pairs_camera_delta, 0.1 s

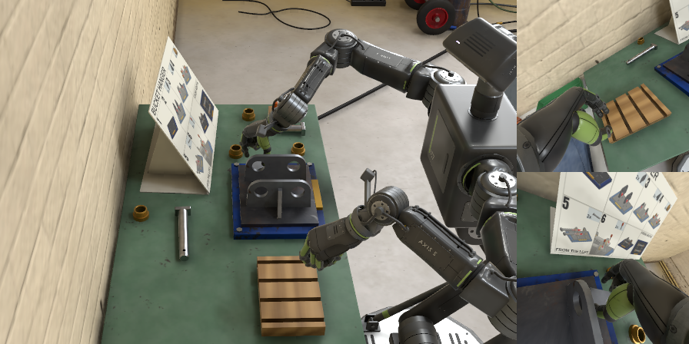R -8 -40 1933, -2 80 60, -78 -39 49, 29, tips 15 16 124, 15 77 125, 6 44 75, -10 40 66, -21 39 60. L 137 185 1465, -2 67 74, 100 -2 5, 22, tips 15 -28 124, 24 -65 125, 6 -65 125, -10 -40 66, -22 -39 59. Base. Camera 2072, 3 -79 -61

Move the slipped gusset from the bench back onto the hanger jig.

R: position x=+0 y=+2 z=+2 rotation rx=+0.1 ry=+0.0 rz=+0.1 grip=+1 thumb thumb_x=+0 thumb_y=+0 thumb_z=+0 index index_x=+0 index_y=+0 index_z=+0 middle middle_x=-1 middle_y=+0 middle_z=-1 ring ring_x=+0 ring_y=+0 ring_z=+0 little little_x=+0 little_y=+0 little_z=+0 | L: position x=+0 y=+0 z=+0 grip=+1 thumb thumb_x=+0 thumb_y=+0 thumb_z=+0 index index_x=+0 index_y=-1 index_z=+0 middle middle_x=+0 middle_y=-1 middle_z=+0 ring ring_x=+0 ring_y=+0 ring_z=+0 little little_x=+0 little_y=+0 little_z=-1 | base forward=+0 left=+0 turn_left=+0.0
